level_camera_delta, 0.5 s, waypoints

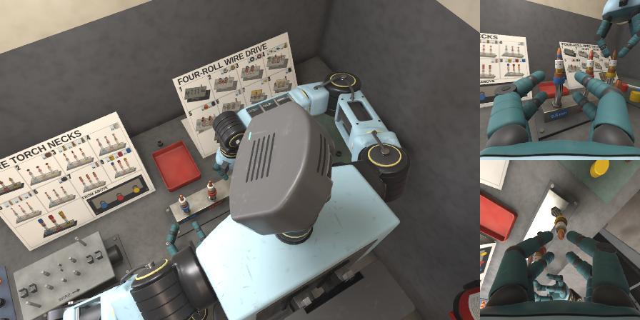R -37 898 475, 0 100 0, 89 0 -45, 19, tips 19 -17 131, 19 17 131, -19 17 131, -19 -17 131. L -173 959 336, -11 -22 97, 99 0 11, 42, tips 19 29 131, 19 -30 132, -19 -29 131, -19 29 131. Base. Camera 1079, -2 86 50, 100 2 0

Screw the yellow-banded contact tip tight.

R518501499500386500499i500501500m500500500r500501500 L501500500500500500499t500500500i500500500m500500500r500500500 B500500500
